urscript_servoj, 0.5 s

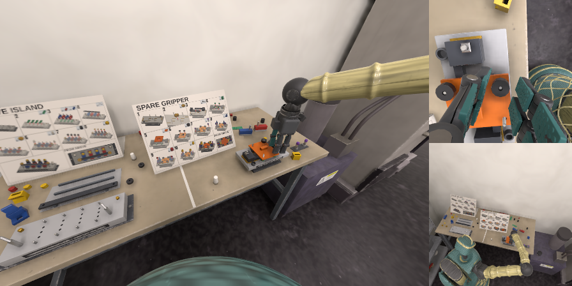R joints 150 46 34 121 -59 -69 -43, 608 -263 109, 0 0 -100, -100 -4 0, 37. Torso joints 502. Base. Camera 136 0 502, 78 1 -63, 1 -100 0
servoj([2.6121, 0.8074, 0.5939, 2.1051, -1.0335, -1.1976, -0.7559])
rq_move(171)
set_torso([0.502])
set_base([0.000, 0.000, 0.0000])

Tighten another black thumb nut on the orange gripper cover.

servoj([2.5002, 0.8976, 0.7547, 2.1038, -1.1135, -1.3078, -1.7564])
